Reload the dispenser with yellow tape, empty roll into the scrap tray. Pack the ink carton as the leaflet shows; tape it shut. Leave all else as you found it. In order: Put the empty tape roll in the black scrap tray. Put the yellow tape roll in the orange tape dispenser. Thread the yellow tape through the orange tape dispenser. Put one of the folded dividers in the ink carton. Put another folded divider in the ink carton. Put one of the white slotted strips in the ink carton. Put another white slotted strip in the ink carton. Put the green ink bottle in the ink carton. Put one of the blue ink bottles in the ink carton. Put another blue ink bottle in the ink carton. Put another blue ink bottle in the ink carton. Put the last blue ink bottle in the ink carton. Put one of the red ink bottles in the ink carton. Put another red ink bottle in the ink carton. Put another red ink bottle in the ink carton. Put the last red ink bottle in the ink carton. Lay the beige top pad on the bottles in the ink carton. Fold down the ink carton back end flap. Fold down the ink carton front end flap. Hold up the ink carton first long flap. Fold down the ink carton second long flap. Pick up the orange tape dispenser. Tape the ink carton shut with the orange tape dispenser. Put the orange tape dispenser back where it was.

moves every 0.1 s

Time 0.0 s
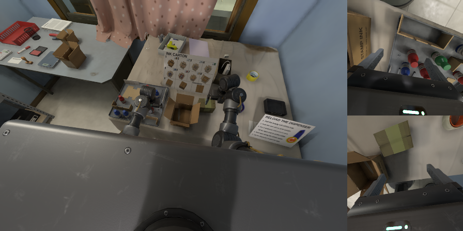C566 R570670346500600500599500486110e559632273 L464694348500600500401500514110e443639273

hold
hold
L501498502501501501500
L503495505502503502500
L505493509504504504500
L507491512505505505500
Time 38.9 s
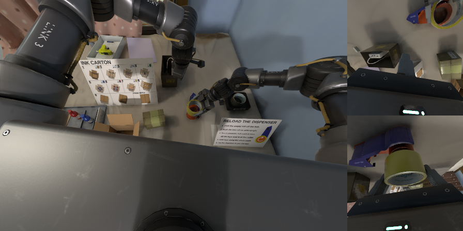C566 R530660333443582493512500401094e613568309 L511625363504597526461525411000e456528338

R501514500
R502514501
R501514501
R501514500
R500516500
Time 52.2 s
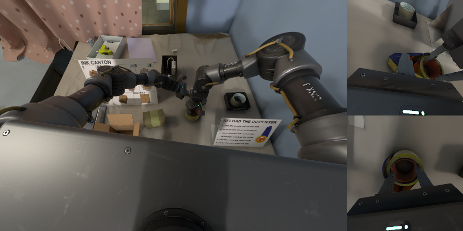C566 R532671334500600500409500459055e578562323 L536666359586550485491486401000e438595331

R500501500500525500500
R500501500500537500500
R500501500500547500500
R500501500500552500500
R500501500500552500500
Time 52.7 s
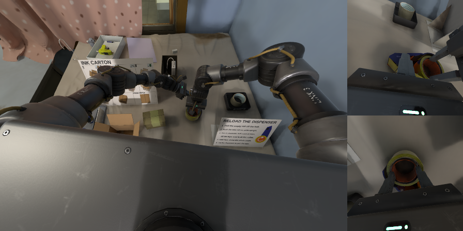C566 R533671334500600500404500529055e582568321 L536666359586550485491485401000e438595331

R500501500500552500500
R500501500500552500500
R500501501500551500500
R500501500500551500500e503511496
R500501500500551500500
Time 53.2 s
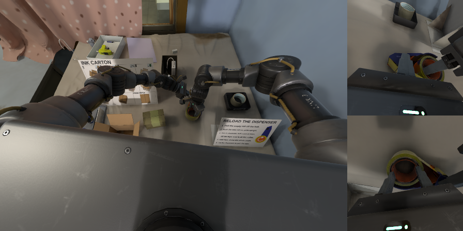C566 R532671334500600500469500595055e584575319 L536666359586550485491485401000e438595331

R500501501500552500500e502505498
R500501501500552500500e500501500
R500501500500551500500e499499501
R500501501500552500500e500500500
R500501501500552500500e500503499
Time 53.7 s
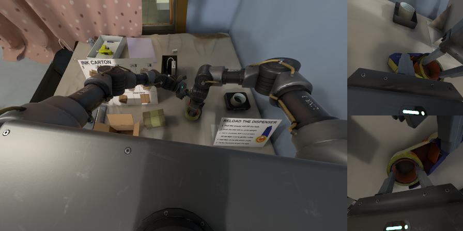C566 R533671334500600500561500579056e585576318 L536666359586550485491486401000e438595331

R500501501500552500500e499501500
R500501501500551500500
R500501501500552500500
R500501501500548500500e502510496
R501501501500531500500
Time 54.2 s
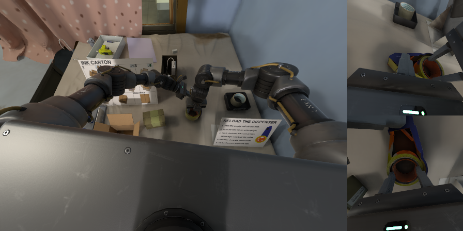C566 R532671333500600500600500497055e586580317 L536666359586550485491486401000e438595331

R501501501
hold
hold
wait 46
L500500500500500500500
hold
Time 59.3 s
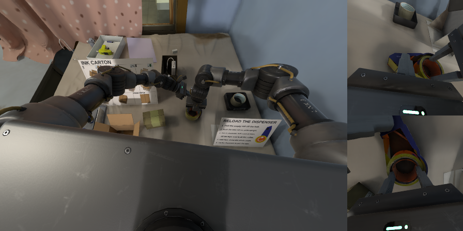C566 R532671334500600500599500488056e586580317 L536666359586549485491486401000e437595331

hold
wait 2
R500501500500500500490 L500501500500500500514
L500501500500500500513
hold
R500501500 L500501501
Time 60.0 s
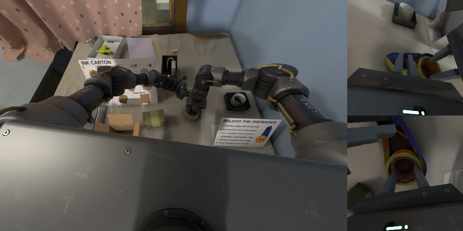C566 R532671334500600500599500488045e586580317 L536666359586549485491486401013e437595331

hold
hold
R500494500500496500500
R500483500500488500500e500480507
R503472507501483500500e502467510
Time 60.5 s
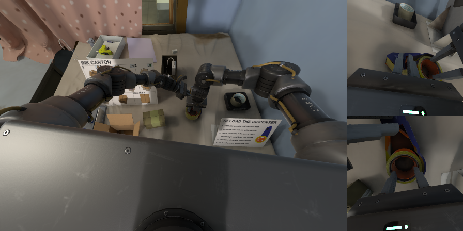C566 R532668333500600500600500496046e586577318 L536666359586549485491486401012e437595331

R506465517503485499500e503458510
R512461529505492499500e505455508 L499497501
R517460541506499499500e509459504 L499488501499500501500
R520460548507504499500 L496479496499500503500
R521459550508505499500 L490475487498500507500
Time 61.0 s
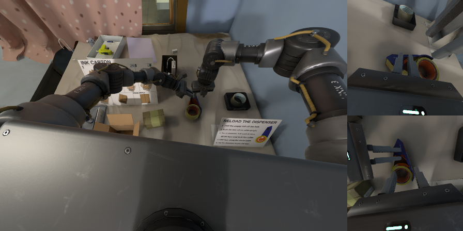C566 R540647351502600510600498507046e589555321 L535661358585551484491485402013e434591332

R520459549509505500500 L481477474496500511500
R520459549509505500500 L471483462495500517500
R518464544508505500500 L465487453494501521500
R514472535507504499500e497480500 L463488451493501522500
R509482522505502499500 L461489450492500523500
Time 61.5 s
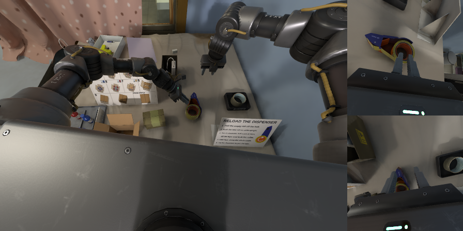C566 R550627375504597524600497498046e591543321 L520652338565573479498474403013e419576337

R504493509502501500500 L461488450493500523500
L466489456494500521500
L473492466495500517500
L483495478496501511500
R500500500 L493498490498501505500
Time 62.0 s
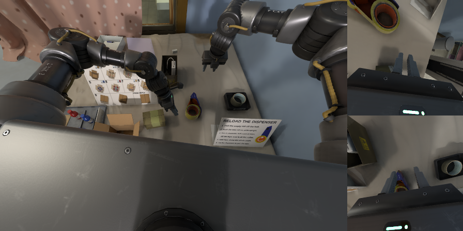C566 R551626377504597525600497497046e591542321 L504647318540588472509466406013e418566339

hold
hold
hold
hold
hold
R501500499 L501500500
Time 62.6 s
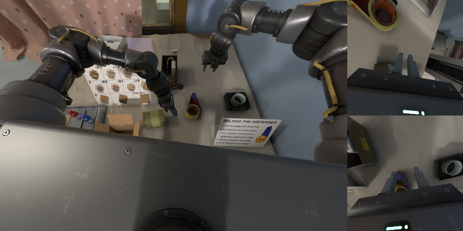C566 R551626377504597526600497497046e591542321 L504647317538588471509466406013e419565339

L502500500
hold
hold
R500500500
R500499500 L499499500
R500495500e500495500 L499495500e500492501
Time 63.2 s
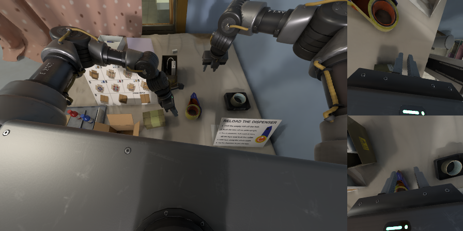C566 R551626377504597525600497497046e591542320 L504647317538588471509466407013e420565339

R500487500e500488500 L500487500e501484501
R500479500e500481500 L501479500e501480500
R500476499e500478500 L500477499e500478500
R500478499e500478500 L500478499e500478500
R500483500e500481500 L500483500e500482500
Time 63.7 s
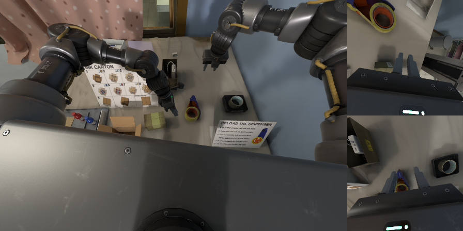C566 R551624377504597526600497497046e591541320 L504646317538588471509466406013e420564340

R500492500e500490500 L500491500e500490499
hold
hold
hold
hold
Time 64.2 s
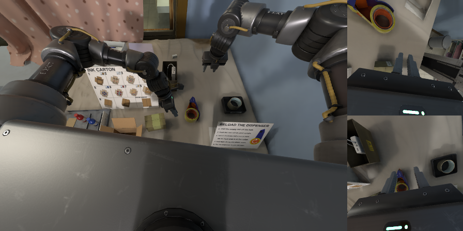C566 R551626377504597525600497497046e591542320 L504648317538588471509466407013e420565339

hold
L500500500 B498500496
B494500489
B490500479
R502498498 B486500470
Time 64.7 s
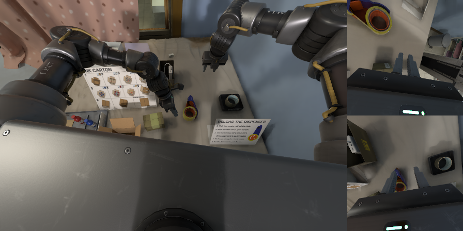C566 R551626377504597525600497497046e591542322 L504648317538588471509465407013e419565339

B481501461
R502499498 B476501453
L501499498 B473501446
B470502440
B467502433
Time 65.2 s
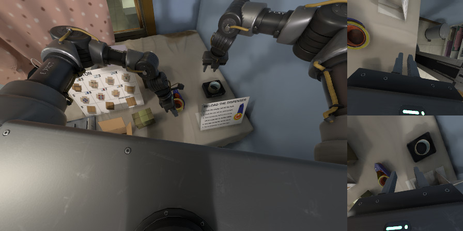C566 R552626377504597525600497497046e589542324 L504648317538588471509465407013e417565339

R501499499 L501500499 B465502430
B463503427
B461503421
L500499499 B461503421
B460503422
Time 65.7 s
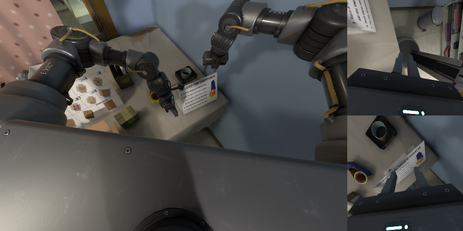C566 R552626377504597525600497497046e589542325 L504648317538588471509466407013e416565339

B460503421
B461503423
B462503425
B465503430
B467503434
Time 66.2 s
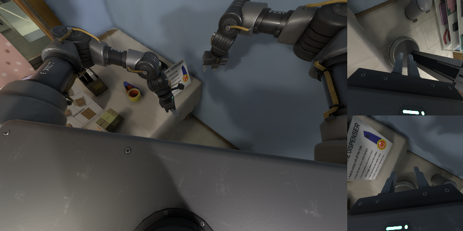C566 R552626377504597526600497497046e589542325 L504648317538588471509466406013e417565340

B469502439
B473502447
R498500500 B477502454
L498500501 B480501462
B484501470
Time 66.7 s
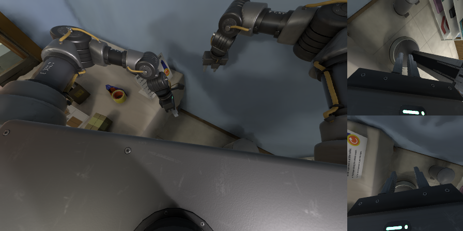C566 R551626377504597526600497497046e591542322 L504648317538588471509466406013e419565340

R498500501 B489501478
B494501486
R498501502 B497501495
R499501502 B493501506
B485501520
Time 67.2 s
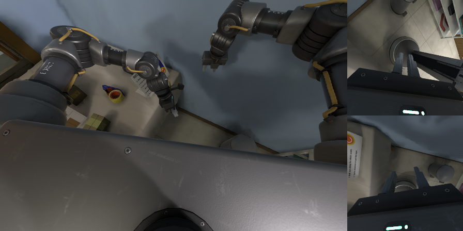C566 R551627377504597525600497497046e592542319 L504648317538588471509465407013e420565339

R499498497 L498499498 B475500536
R497496496 B466499551
R495496496 B458498562
L497499497 B452497570
B448496575
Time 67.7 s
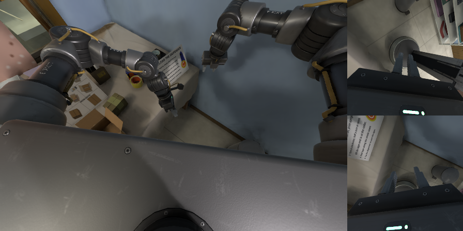C566 R551626377504597525600497497046e595542321 L504648317538588471509465407013e424565344

B445496579
R501499499 B444496579
B445495577
B449496572
B453496563
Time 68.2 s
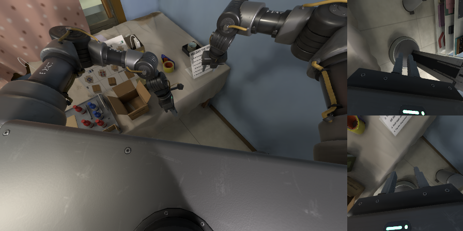C566 R551626378504597526600497497046e594542322 L504647317539588471508466406013e424565345

R503502501 B459497554
R504502501 B468498542
L503500501 B477498529
B486499517
R502502502 L502501503 B497499507
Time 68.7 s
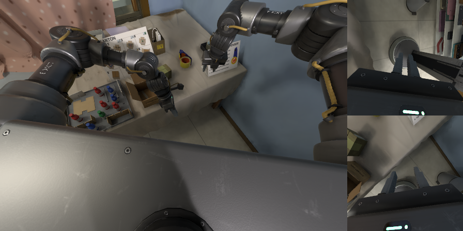C566 R551626378504597526600497497046e592542322 L504647318538588472509466406013e420565341

B508499509
R502502502 B519499522
R499502503 B530500537
L497501502 B540501551
B547502560
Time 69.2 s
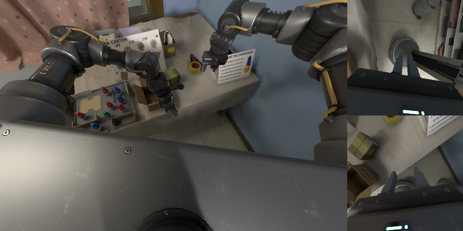C566 R551626377503597526600497497046e593543316 L504647317538588471509466406013e422565339

R497501502 L497501502 B554502567
B558503572
R500500500 B560504576
B561504577
B559504573
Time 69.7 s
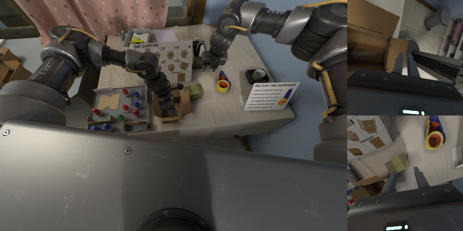C566 R550626377504597525600497497046e593542314 L504648317538588471509466407013e422565338

R498499500 B555504569
B549503562
B542502551
R502498496 B533502540
B523501529
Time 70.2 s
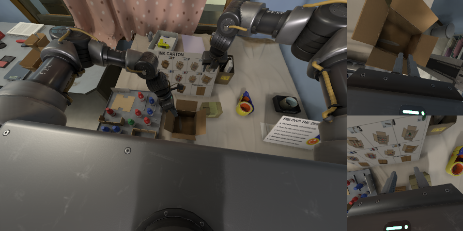C566 R551626377504597525600497497046e592542317 L504648317538588471509465407013e421565338

L501499498 B511501513
R502498497
hold
hold
hold
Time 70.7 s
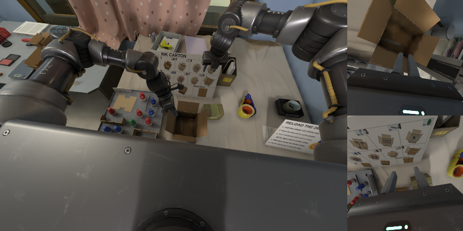C566 R551626377504597526600497497046e591543321 L504647318538588471509466406013e419565340

hold
hold
hold
hold
L489502495503502502500 B500500500
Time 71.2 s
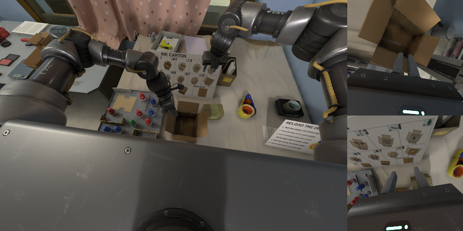C566 R551626377504597526600497497046e591543321 L504648317538588472508466406013e420565340

L475505491506505505500
L460509486509507509500
L451511482511509511500
L447512480512510512500
L447513480513510512500
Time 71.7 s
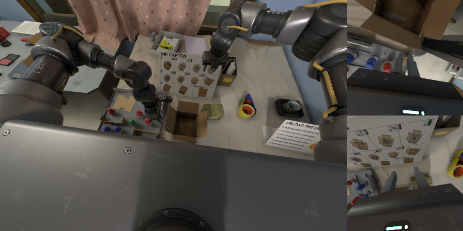C566 R551626377504597526600497497046e592543321 L480653309518597485498485401013e415563339

L449518481513510512500e504505500
L453524484511510512500e510512500
L465525488508508510500
L479522493505505507500
L490514496503503504500
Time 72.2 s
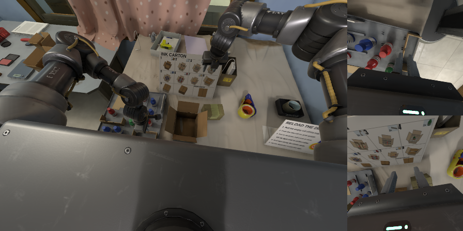C566 R551626377504597525600497497046e591543320 L461665302501600500485500401013e417569338

L497505498
hold
hold
L500521500500501500500
L501540500
